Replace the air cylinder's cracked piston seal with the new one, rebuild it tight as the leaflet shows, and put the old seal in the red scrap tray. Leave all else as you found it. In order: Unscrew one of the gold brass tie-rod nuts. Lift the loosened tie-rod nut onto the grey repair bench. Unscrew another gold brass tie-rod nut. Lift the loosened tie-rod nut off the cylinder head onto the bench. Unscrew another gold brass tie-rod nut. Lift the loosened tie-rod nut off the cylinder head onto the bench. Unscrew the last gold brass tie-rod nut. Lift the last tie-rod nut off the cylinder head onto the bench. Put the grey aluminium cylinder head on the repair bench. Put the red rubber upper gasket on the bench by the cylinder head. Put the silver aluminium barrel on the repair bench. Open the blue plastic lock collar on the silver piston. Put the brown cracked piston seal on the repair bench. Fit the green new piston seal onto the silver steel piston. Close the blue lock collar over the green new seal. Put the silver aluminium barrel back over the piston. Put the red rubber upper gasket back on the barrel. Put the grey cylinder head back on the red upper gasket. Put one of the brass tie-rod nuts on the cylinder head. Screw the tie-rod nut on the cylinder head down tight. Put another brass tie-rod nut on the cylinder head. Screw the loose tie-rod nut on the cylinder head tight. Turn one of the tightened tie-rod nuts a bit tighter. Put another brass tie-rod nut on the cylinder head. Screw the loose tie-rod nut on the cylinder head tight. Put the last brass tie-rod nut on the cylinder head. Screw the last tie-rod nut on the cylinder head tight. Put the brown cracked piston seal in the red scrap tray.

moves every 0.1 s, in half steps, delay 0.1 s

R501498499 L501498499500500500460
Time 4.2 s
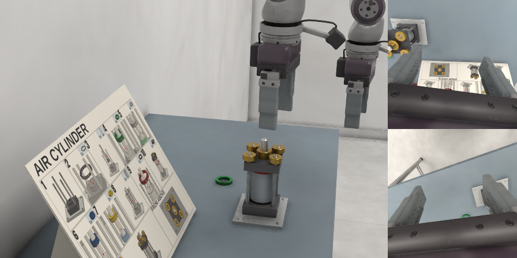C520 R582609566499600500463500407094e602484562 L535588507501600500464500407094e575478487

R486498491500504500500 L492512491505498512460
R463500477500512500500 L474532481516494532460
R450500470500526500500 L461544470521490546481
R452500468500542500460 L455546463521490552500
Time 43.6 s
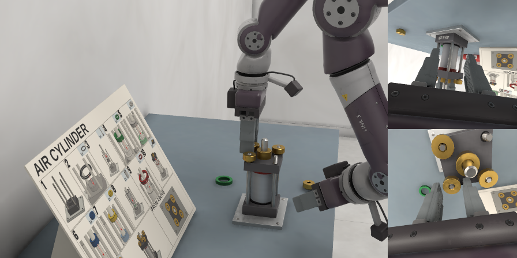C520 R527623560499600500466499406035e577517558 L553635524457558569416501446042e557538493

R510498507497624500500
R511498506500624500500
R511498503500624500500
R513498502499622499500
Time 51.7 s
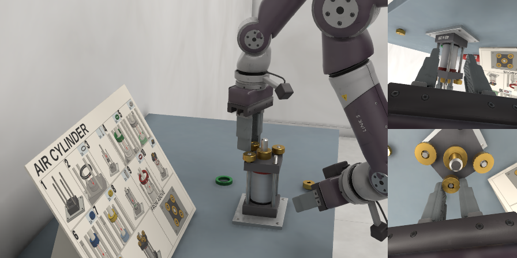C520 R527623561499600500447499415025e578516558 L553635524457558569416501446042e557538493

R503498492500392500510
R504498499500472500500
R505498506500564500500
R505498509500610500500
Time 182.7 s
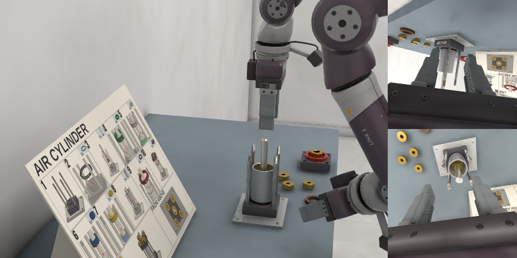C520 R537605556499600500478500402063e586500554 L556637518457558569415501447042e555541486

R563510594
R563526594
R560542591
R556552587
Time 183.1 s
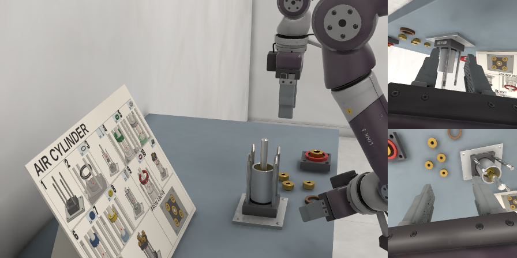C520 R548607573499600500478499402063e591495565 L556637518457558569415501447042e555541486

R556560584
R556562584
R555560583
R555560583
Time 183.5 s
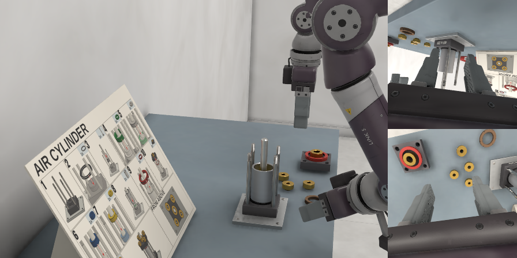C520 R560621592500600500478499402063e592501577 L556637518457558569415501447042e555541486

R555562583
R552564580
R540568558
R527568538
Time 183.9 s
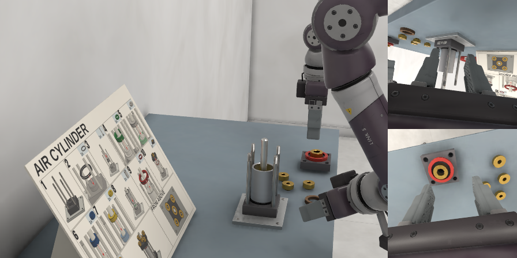C520 R571634609500600499478499402063e594511591 L556637518457558569415501447042e555541486

R514544517
R504516504501500501500
R501500499
hold
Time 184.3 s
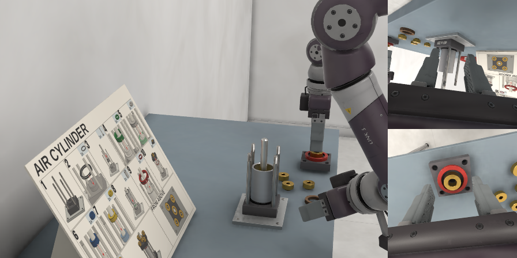C520 R573642612499600500478500402063e594519596 L556637518457558569415501447042e555541486

R503502500
R503518500
R501534499500502500500
R503534497
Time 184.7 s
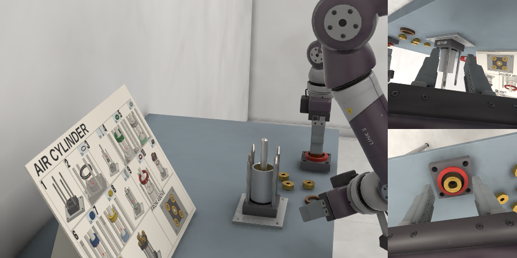C520 R573643612499600500478500402063e594521597 L556637518457558569415501447042e555541486

R501524499
R501512499
hold
hold
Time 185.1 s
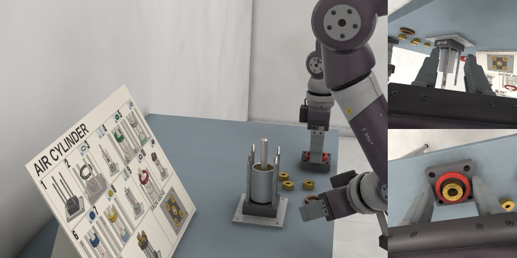C520 R573649612499600500477500403063e593526597 L556637518457558569415501447042e555541486

R503498497500500500460
R501498499500500500460
R503500500501500499460
R503498500500500500490
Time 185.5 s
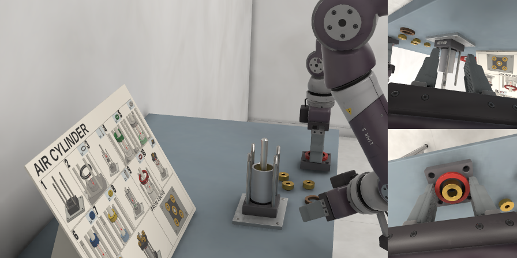C520 R573649612500600500477500403053e593526597 L556637518457558569415501447042e555541486

R501492499500500500490
R501462499500500500490
R500428497
R495404488
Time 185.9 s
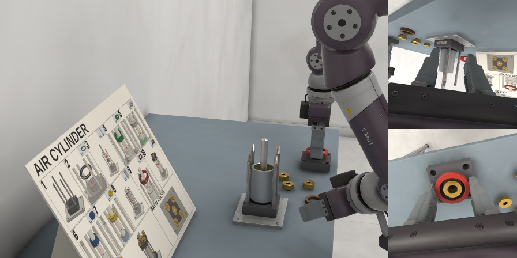C520 R573644612499600500477500403053e593524597 L556637518457558569415501447042e555541486

R488400476
R473408454
R460426433
R452434422
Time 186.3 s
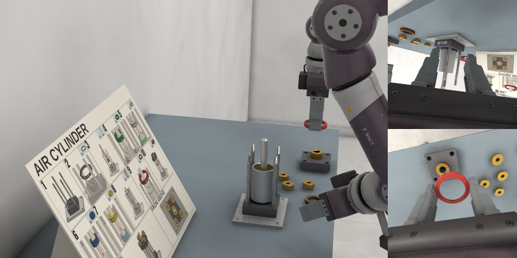C520 R570627607499600501477500403053e596507590 L556637518457558569415500447042e555541486

R451436418
R452436419
R452438419
R452440419
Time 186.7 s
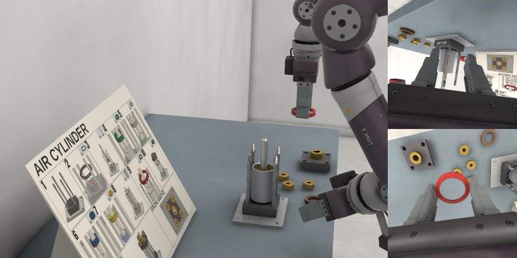C520 R559613589500600501477501403053e594497577 L556637518457558569416501447042e555541486

R451442418
R448448415
R445458409
R443474406
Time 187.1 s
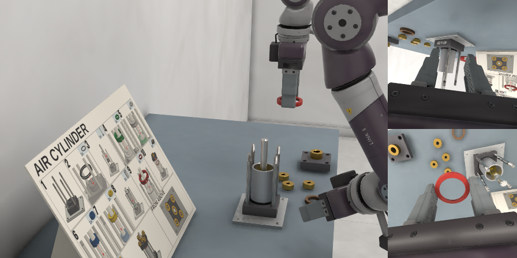C520 R548601573500600501477500403053e594492566 L556637518457558569416501447042e555541486

R443492406
R451524418
R460554433
R477582461
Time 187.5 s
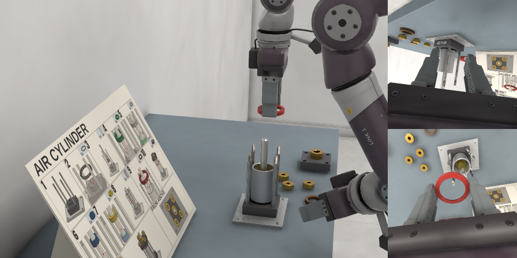C520 R536603555501600500477500403053e588496555 L556637518457558569416501446042e555541486

R491598484500500503500
R500598497
R503584500
R506548500
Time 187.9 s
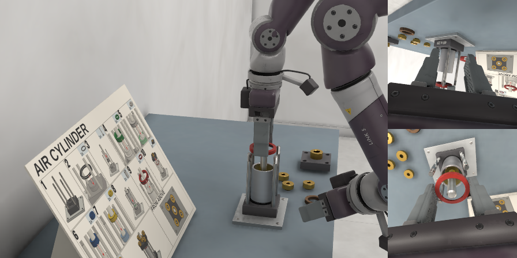C520 R534620552500600500477500403053e580511552 L555637518457558569416501447042e555541486

R504516499
hold
hold
hold
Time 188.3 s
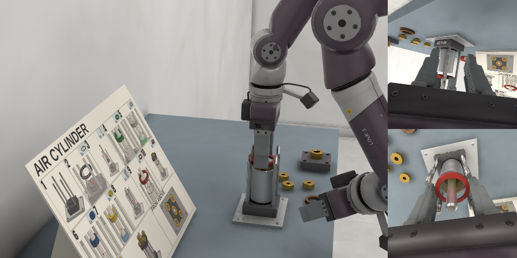C520 R534626551499600500477500403053e579515552 L556637518457558569415501447042e555541486

R501500501
R501502501499500496500
R501506501498498489500
R501508501496498487500
R501510501496500490500
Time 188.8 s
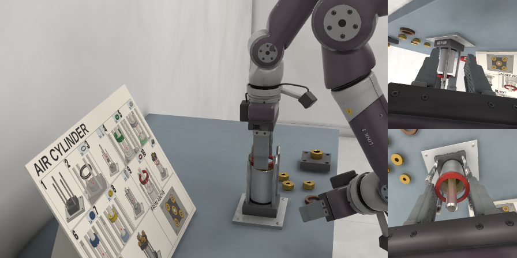C520 R534627552502600500477500403053e578517553 L556637518457558569415501447042e555541486

R501508501
R504506502500500497500
R506502500
R509500497
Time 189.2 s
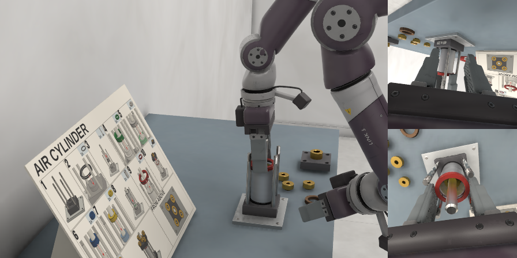C520 R534629552508600498478500402053e576521553 L555637518457558569415501447042e555541486

R510502499501500504500
R507502499501500507500
R506502500501500510500
R501504501502500511500
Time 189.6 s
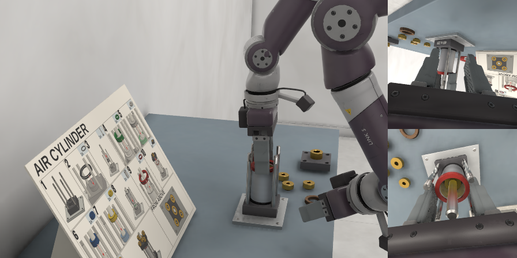C520 R535630551506600499478500402053e577519553 L556637518457558569415501447042e555541486

R501504501503500509500
R500504500
R499502501
hold
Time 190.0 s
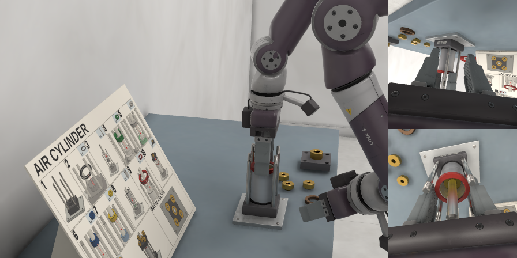C520 R534630551500600500478500402053e578518553 L556637518457558569415501447042e555541486

hold
hold
R501502501501500501510
hold
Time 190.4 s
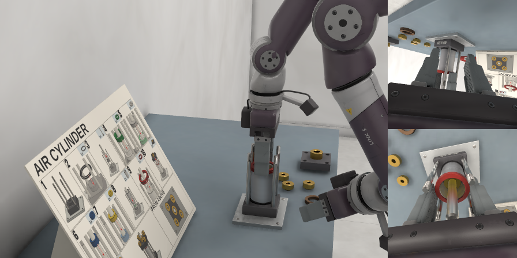C520 R534630552500600500478500402053e577519553 L556637518457558569415501447042e555541486

hold
hold
R503478500
R503442500
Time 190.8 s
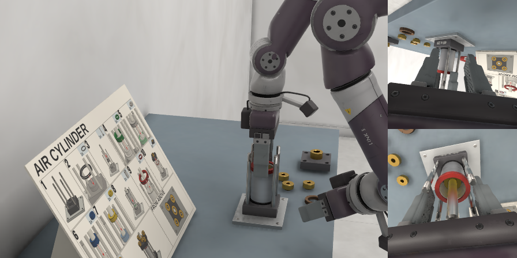C520 R534631552500600500478500402063e577519552 L555637518457558569415501447042e555541486

R501410501
R504394502
R517410525499500499523
R539448559
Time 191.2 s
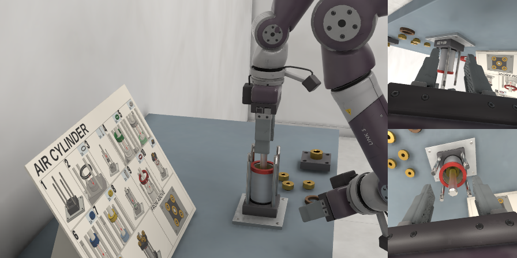C520 R534615552499600500478500402063e582507553 L556637518457558569415501447042e555541486

R556486587
R561506599
R562522596
R559536590
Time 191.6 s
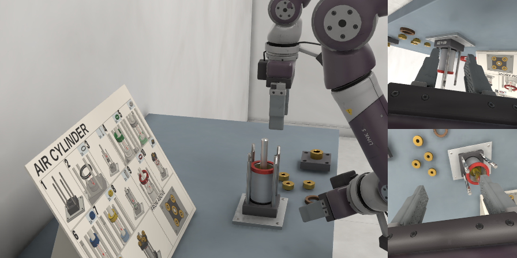C520 R544610567499600499478499402086e588498562 L556637518457558569415501447042e555541486

R556548584
R555556583
R554558581
R553560584
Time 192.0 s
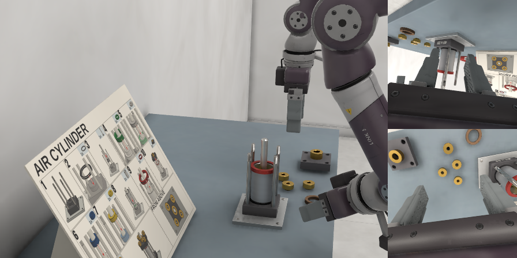C520 R554618583500600499478499402086e590502574 L556637518457558569415501447042e555541486

R555560583
R554560581
R551556575
R546550570
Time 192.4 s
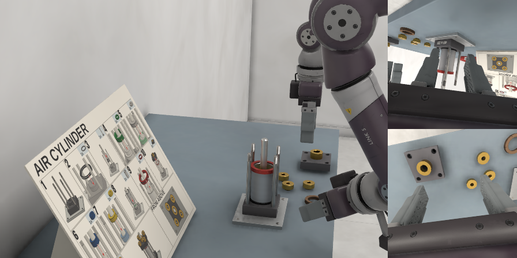C520 R565630600500600499478499402086e592511588 L556637518457558569415501447042e555541486

R533536551
R517518525
hold
hold
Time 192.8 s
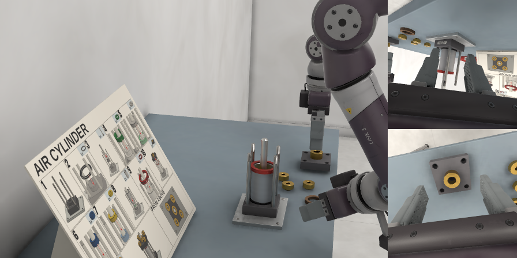C520 R573640612500600499478499402086e594518596 L556637519457558569415501447042e555541486

hold
hold
R500532500500500503500
R499564499
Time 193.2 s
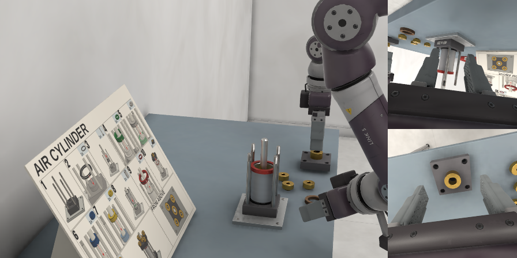C520 R573640612500600500478500402086e594518596 L556637518457558569415501447042e555541486

R501568499
R503550497
R503526497
R503508497
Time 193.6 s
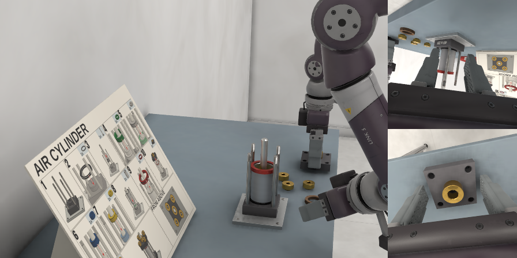C520 R573652612499600499478499402086e592529598 L556637518457558569415501447042e555541486

R501500499
hold
R501500499500500500460
R501498499500500500460
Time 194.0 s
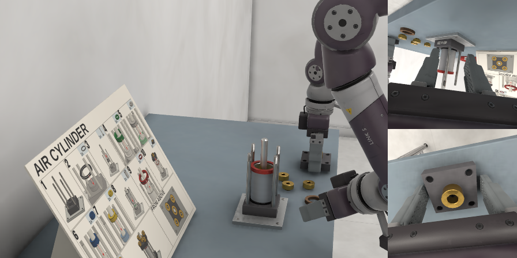C520 R573654612499600500478500402086e592531598 L556637518457558569415501447042e555541486

R501498499501500501460
R501498499501500501490
R497480491500500500490
R489450480500500500490
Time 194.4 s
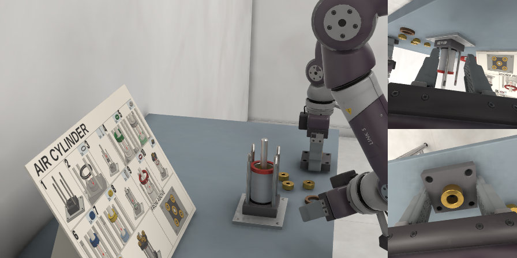C520 R573654612499600500478500402070e592531598 L556637518457558569415501447042e555541486

R476428462
R465426439
R458428425
R453430420
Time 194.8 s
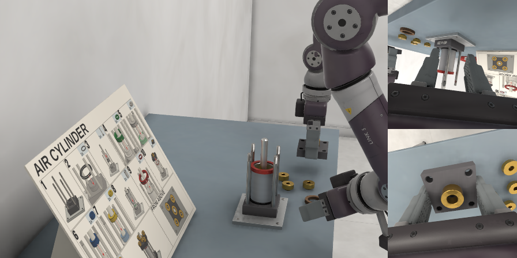C520 R568642605498600501478500402070e591520591 L556637518457558569415500447042e555541486

R455432422
R453432423
R453432423
R453430420
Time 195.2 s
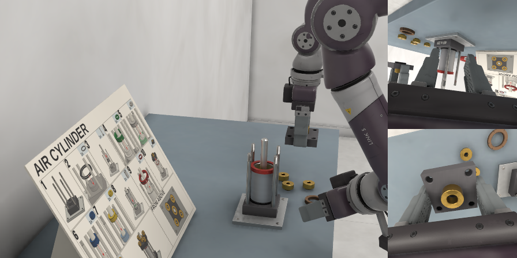C520 R558628589499600501478500402070e588508578 L556637518457558569415501447042e555541486

R452434419
R451438418
R445448414
R444464410
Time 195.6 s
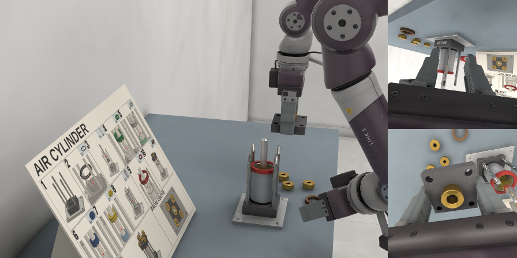C520 R548615573499600501478500402070e588500565 L556637518457558569416501447042e555541486

R447480413
R451490418
R465496439
R483498470
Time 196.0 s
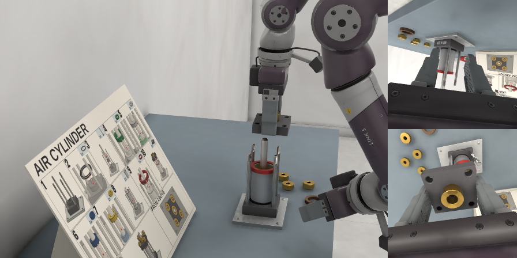C520 R537610555499600500478500402070e585502555 L555637518457558569416501446042e555541486

R496496493
R503496500500502500500
hold
R503496500500500500500
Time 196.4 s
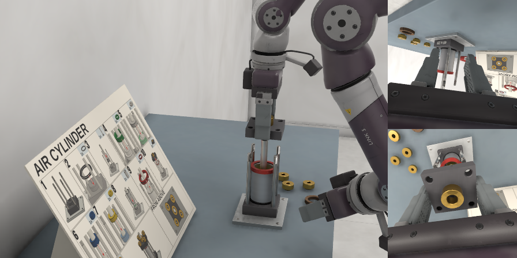C520 R534610552499600500478500403070e584503553 L556637518457558569415501447042e555541486

hold
R501498499
R500508500500498500500
R501518501
